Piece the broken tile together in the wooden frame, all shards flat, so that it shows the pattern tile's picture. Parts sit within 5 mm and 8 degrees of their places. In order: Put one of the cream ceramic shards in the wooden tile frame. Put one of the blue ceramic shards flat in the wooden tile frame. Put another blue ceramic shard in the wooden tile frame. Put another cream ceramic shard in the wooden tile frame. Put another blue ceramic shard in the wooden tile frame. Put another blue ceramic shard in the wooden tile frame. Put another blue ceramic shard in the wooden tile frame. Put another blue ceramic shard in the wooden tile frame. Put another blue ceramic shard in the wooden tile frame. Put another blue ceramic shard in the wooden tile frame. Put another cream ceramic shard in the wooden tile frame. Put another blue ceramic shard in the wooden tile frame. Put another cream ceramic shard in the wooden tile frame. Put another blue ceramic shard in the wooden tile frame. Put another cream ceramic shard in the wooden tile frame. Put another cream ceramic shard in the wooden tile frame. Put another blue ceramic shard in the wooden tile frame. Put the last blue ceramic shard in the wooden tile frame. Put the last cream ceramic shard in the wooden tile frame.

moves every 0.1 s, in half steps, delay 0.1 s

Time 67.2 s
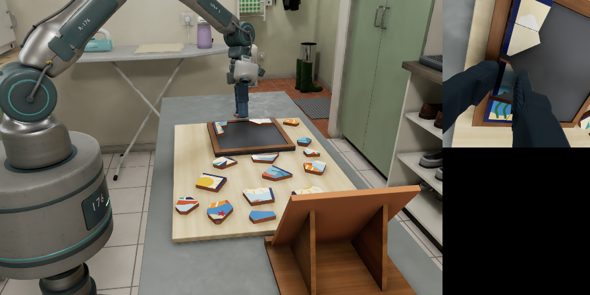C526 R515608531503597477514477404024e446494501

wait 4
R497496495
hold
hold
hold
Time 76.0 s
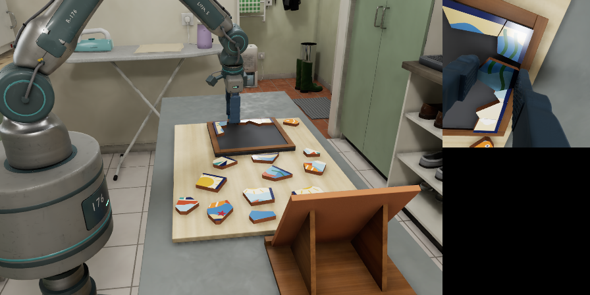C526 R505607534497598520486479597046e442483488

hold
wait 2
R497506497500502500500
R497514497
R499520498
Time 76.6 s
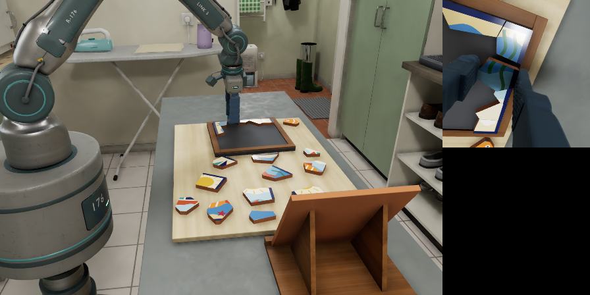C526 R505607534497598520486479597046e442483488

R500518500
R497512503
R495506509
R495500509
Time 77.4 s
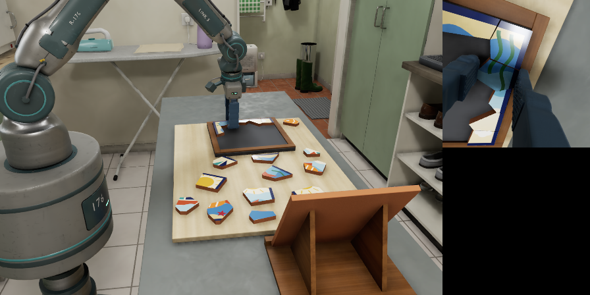C526 R505612536497598520487480597046e444485490

hold
hold
hold
hold
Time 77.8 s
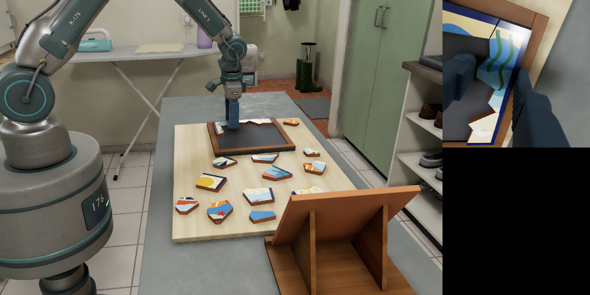C526 R505612536497598520487480597049e444485490

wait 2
R497490497
R497482497
R497470497
R500466492500498500519
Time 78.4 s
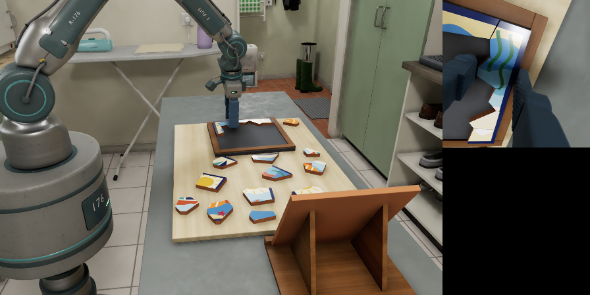C526 R505612536497598520487480597049e443484490

R505468468499486498500
R510476438498472499500
R516486403496456499500
R522494375496444499500
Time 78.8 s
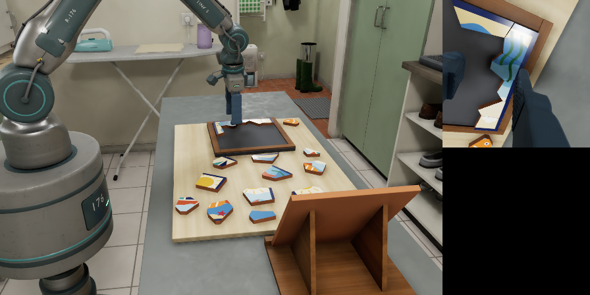C526 R506605530496598519478480596068e442482486

R525498359494436498500
R526498355494436498500
R525502357492436498500
R524506361494438498500
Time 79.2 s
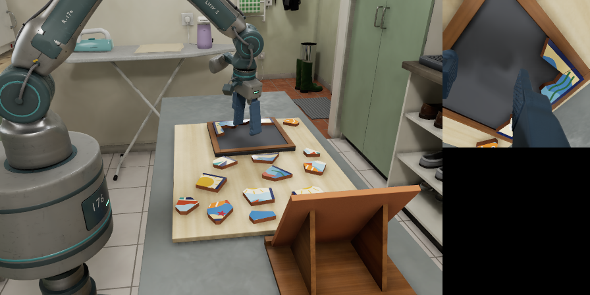C526 R511605504490598514440483578068e446482475

R520516381494446498500
R517522407495458496500
R509520442497474497500
R503512470496488499500
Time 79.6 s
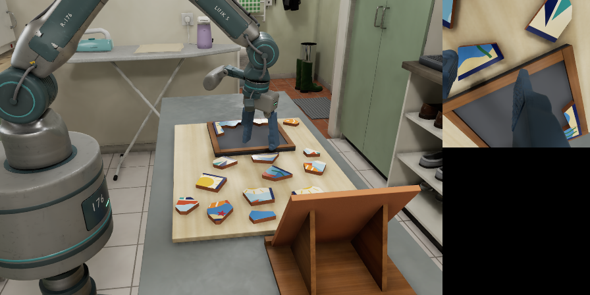C526 R516607482488599509417485553068e450484466

hold
R499500498
R498498499500500500500
hold
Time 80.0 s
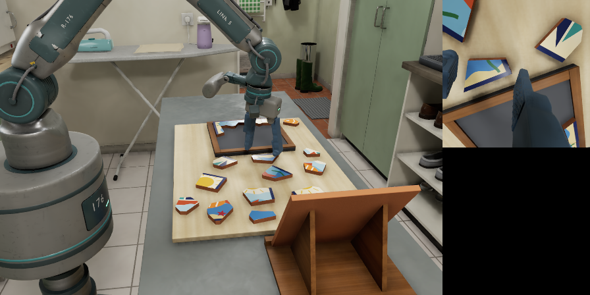C526 R517610476488599506412486546068e451485465

hold
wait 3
R498496501
hold
R498498501
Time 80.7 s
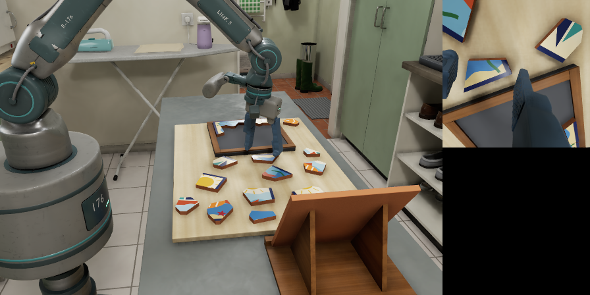C526 R517610476488599506412486546068e451485465

hold
hold
hold
R499510498
R499522498
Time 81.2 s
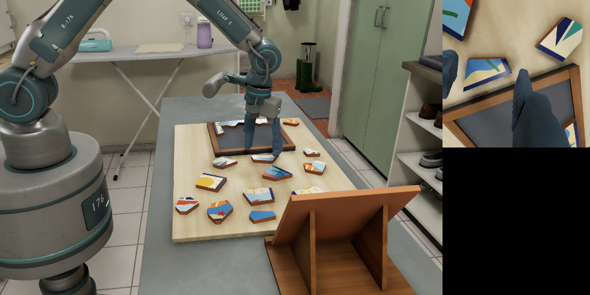C526 R517610477488599506412486546068e451485465

R498530499
R498528499
R496520499
R498510499
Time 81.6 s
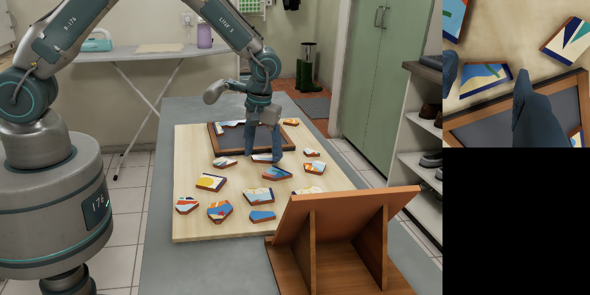C526 R517615477487599506412486546068e454488465

R498502499
R501500498
hold
R499498498500500500489
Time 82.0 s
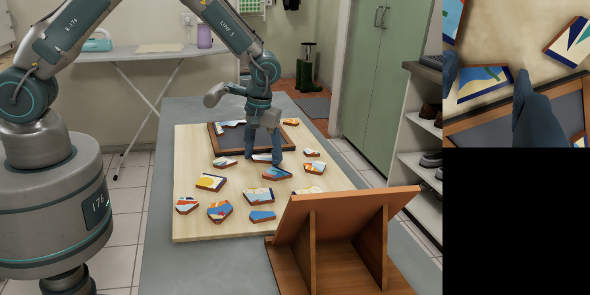C526 R517617477488599506412486546068e455489466

hold
hold
hold
hold
R498496499501500498494
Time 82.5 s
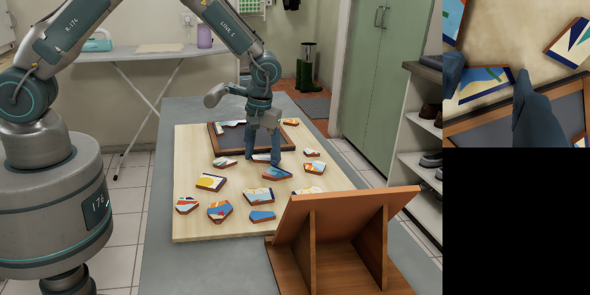C526 R517617476487599506412486546062e455489465

hold
hold
hold
R498486499
R496472499
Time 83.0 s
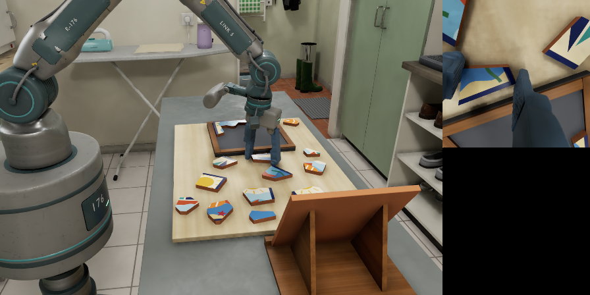C526 R517617477488599507412486546062e455489465

R496454499
R496446499500496500500
R491450502500482500500
R482462505499464502500
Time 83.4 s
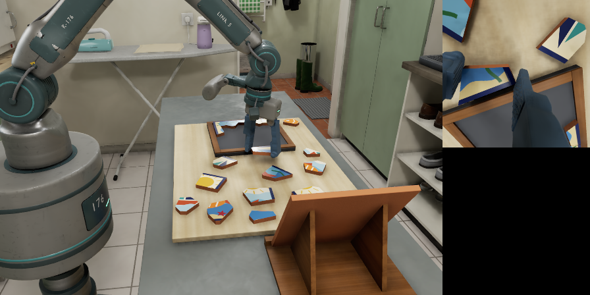C526 R517610477488599507412487545062e451485465

R470478510498442501500
R463490512498426499500
R458496515498418499500
R458498515498416499500
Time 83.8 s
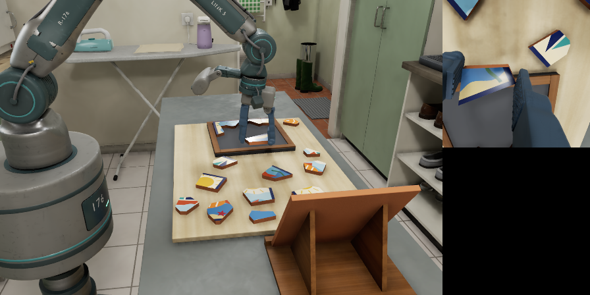C526 R512605478487599501401487510062e447481467

R460498515498416501500
R461498513499416502500
R461498513499418502500
R461502512500420500500
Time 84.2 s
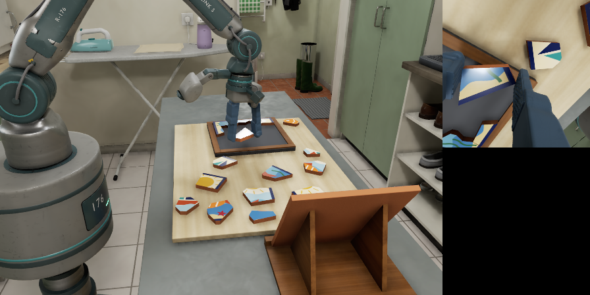C526 R505605481488599494409486460062e442478471

R467508513498432499500
R474512509498446499500
R484512506500466500500
R491506502502484499500
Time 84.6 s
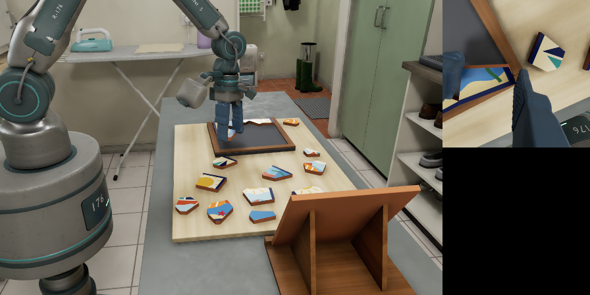C526 R498607484492599488445486418062e438476474

R494500498500494500500
R496498499500498500500
hold
hold
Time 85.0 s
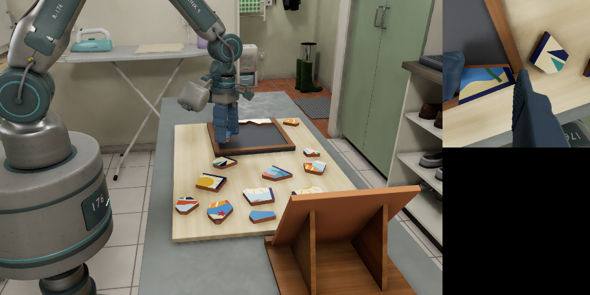C526 R497608484493599487452486413062e437476474

hold
R499504498
R499514498
R499520498
R499520498
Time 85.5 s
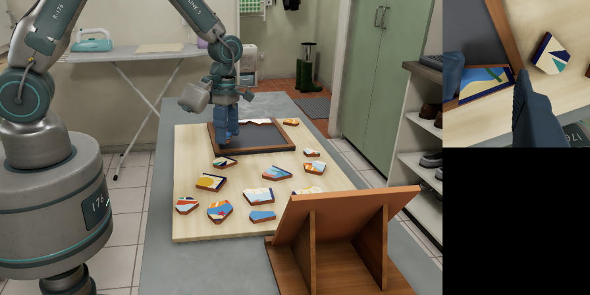C526 R497610484493599488452486413062e438476474

R499514498
R499510498501500498500
hold
R496500499500500500514
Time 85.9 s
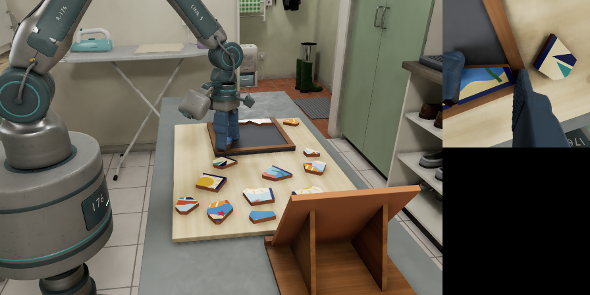C526 R497613484493599488452486413062e441478475

R496498499500500500503
hold
hold
hold
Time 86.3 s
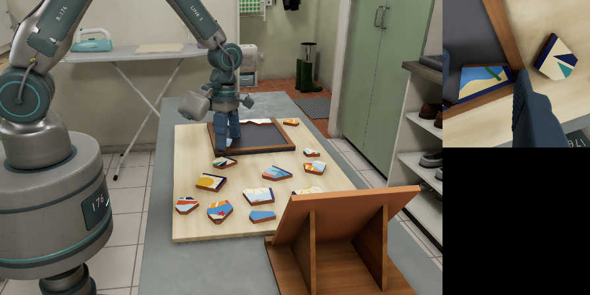C526 R497614484494599488452486413073e441478475

hold
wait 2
R498488499
R498478499
R499466498
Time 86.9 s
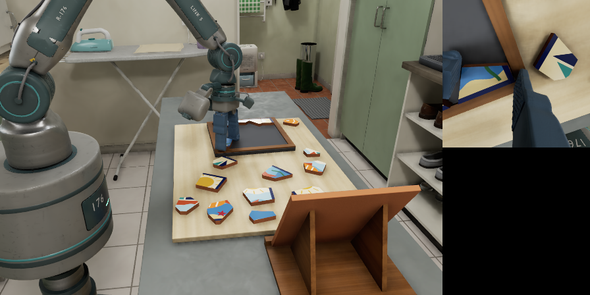C526 R497613484493599488452486413065e440478475

R498460491500502500491
R504464472500506500500
R508472446500512500500
R515484413499520502500
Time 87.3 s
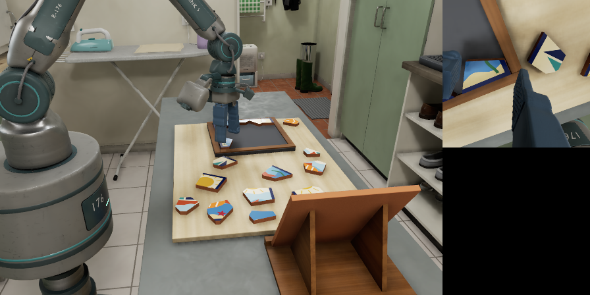C526 R497607482493599488451486414064e437475473

R518492389498526501500
R520498375498528501500
R519498372498528501500
R519498372498528501500
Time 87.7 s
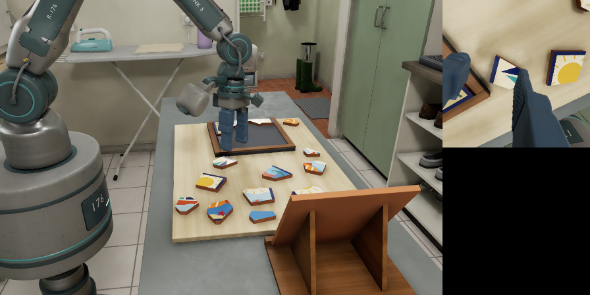C526 R501605465491599489439485422056e439475463

R521498373495528503500
R521498373495528503500
R521498373495530503500
R520500377498528501500
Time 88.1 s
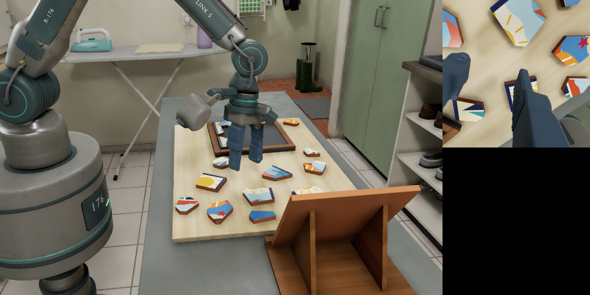C526 R505605440487599490425483435056e443478451

R520504383498528501500
R515512400498524501500
R511518420496518501500
R508514450496510499500
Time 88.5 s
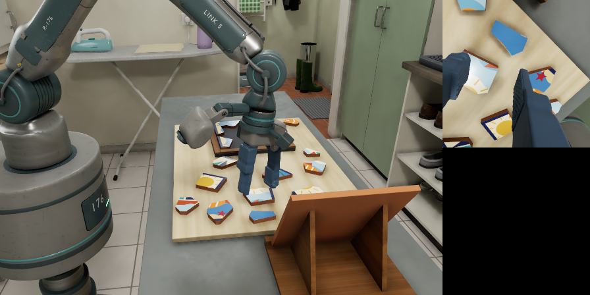C526 R510606414483598492414481453056e448484439

R505508476498506499500
hold
hold
R498496501
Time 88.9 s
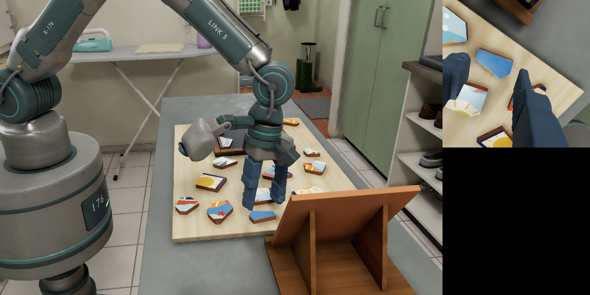C526 R512609407482598492411481458056e451488436

hold
hold
R499510502
R499524504
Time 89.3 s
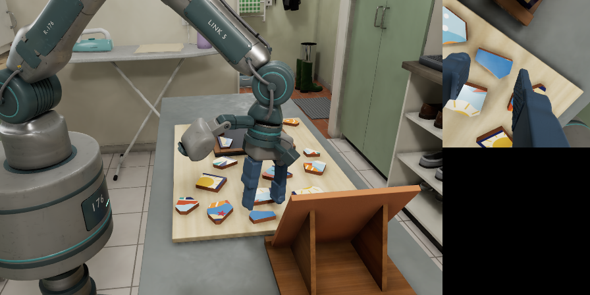C526 R511608407482598492411481458056e451488436

R497532503
R498528501
R498520501
R499510502
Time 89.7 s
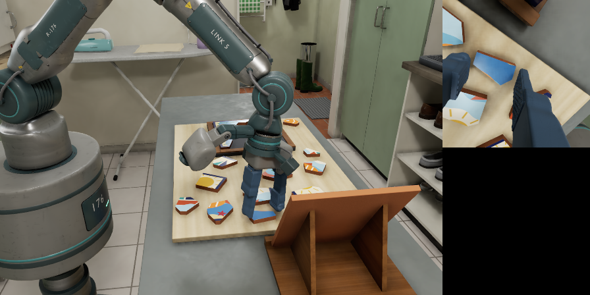C526 R511614407482598492411480458056e453490435

hold
R499498502
R499498502498500499490
hold
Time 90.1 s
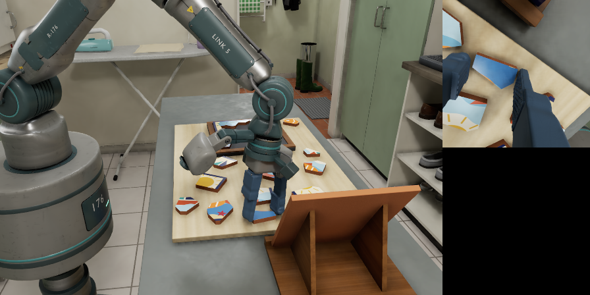C526 R512616407482598492411481458056e454491435

hold
hold
hold
hold
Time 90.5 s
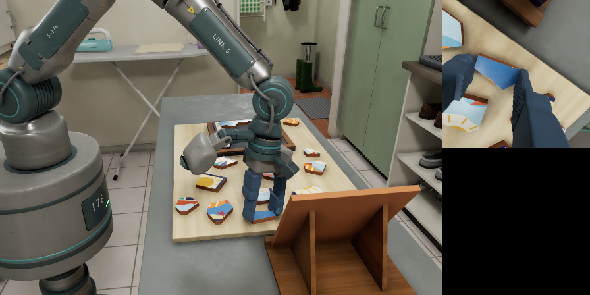C526 R512616407482598491411480458051e454491435

R498498501500500500495
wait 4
R499498504
hold
hold
R498498501
hold
hold
R498488501
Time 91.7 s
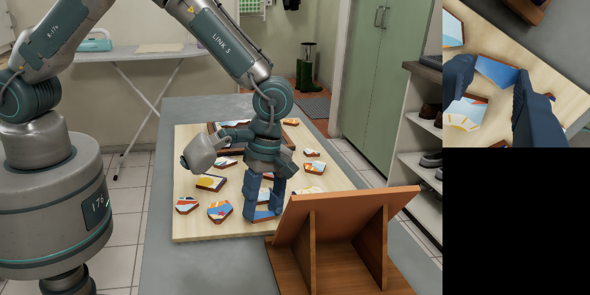C526 R512616407482598491411480458051e454491435

R498474501
R497458503
R498450508500502500500
R497454532500512500500
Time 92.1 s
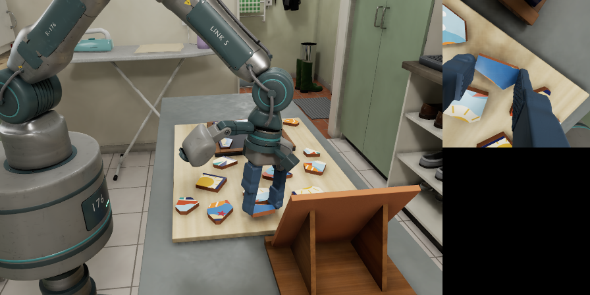C526 R512611407483598491411480458051e452489436

R495464561500524500500
R490480599502538501500
R488492626502548501500
R486498640502554501500
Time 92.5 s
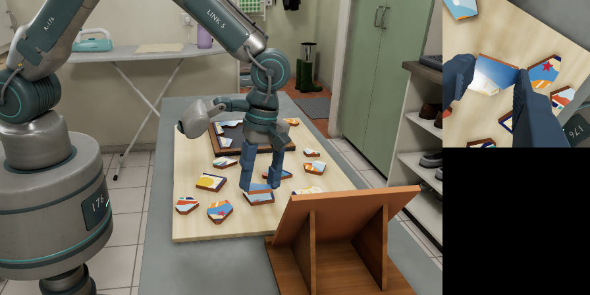C526 R510605421481598495405480477051e449484441

R487498644502556499500
R486498646504558499500
R486498646504558499500
R487498644504558499500
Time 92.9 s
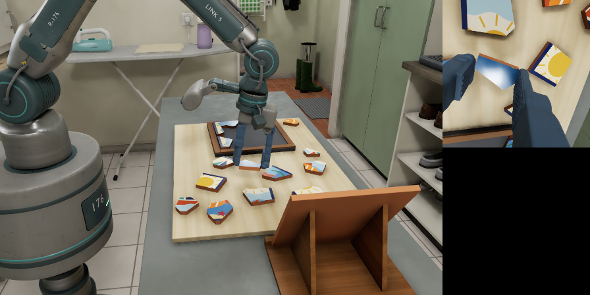C526 R508605450481598502403481516051e447481452

R487498644504558499500
R487498644504558499500
R487498644504556499500
R487496644504556499500
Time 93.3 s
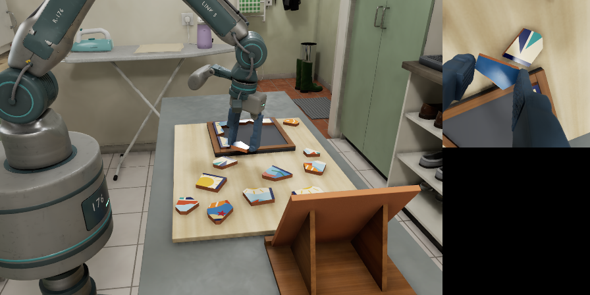C526 R505605475483598508415481548051e444479464

R487496644504558499500
R488498640504556499500
R490502635504554499500
R492506614504546499500
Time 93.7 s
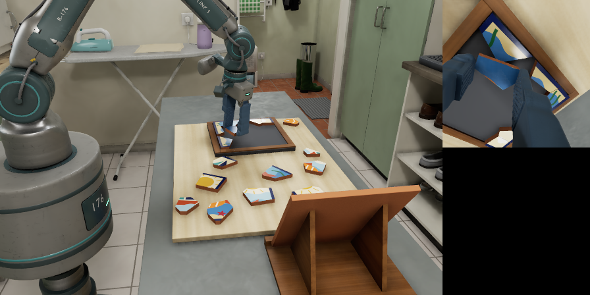C526 R502605507488598515444481580051e442479475

R493508590502536499500
R494506557502524499500
R496502528502512499500
R500500508
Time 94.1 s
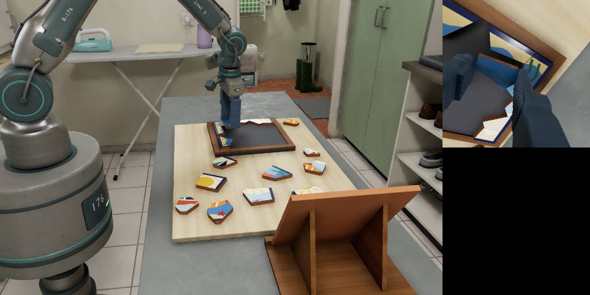C526 R501607524492598517463481591051e441480483

hold
R498498499
hold
hold
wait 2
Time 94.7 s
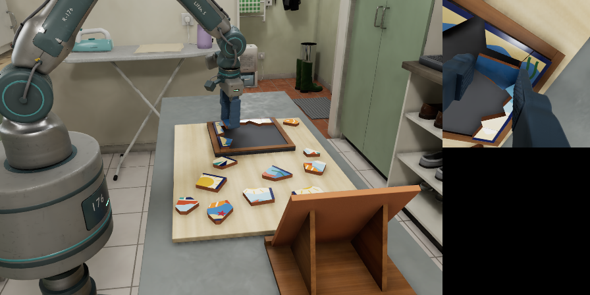C526 R501607524493598518464481591051e441480484

R499496496
hold
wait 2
R497506497
R495514496500502500500
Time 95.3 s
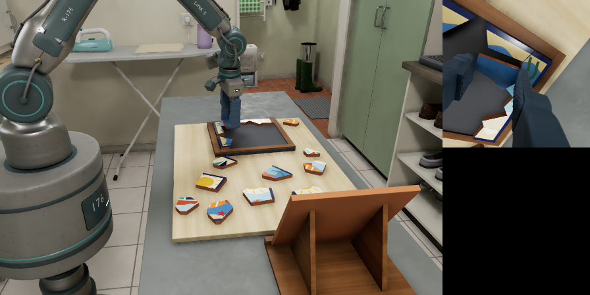C526 R501607524493598518464481591051e441480484

R495520496
R496518499
R493512502
R491506508
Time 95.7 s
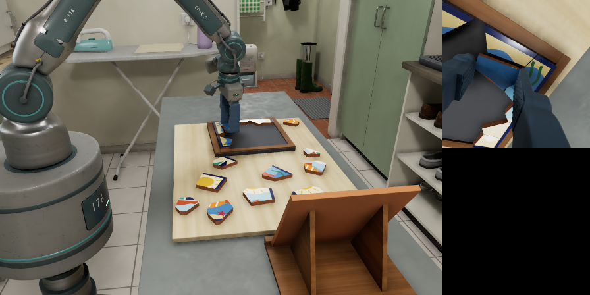C526 R501611524493598518465481591051e442482484

R491502508
R493500504
R496498501
R498498499500500500515
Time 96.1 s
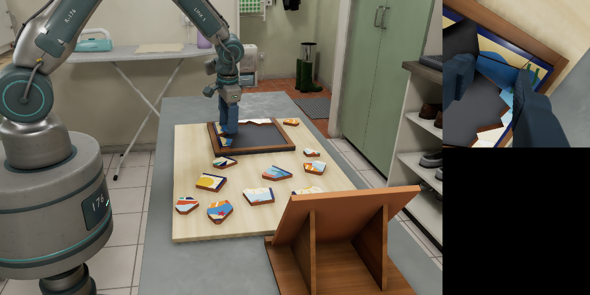C526 R500612525493598518464481591051e442482485

R498498499500500500504
hold
hold
hold
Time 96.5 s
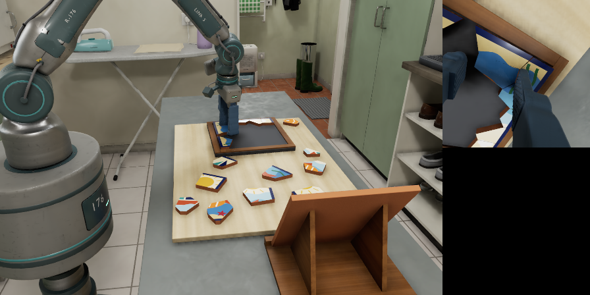C526 R500612525493598518464481591060e442482486

hold
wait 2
R499490498
R499480498
R499470498
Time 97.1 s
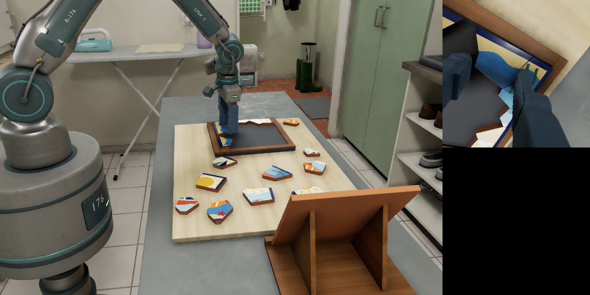C526 R500612525493598518465481591055e442482485

R500466492500504500490
R507468471500514500500
R516476444502528501500
R528486412502546499500
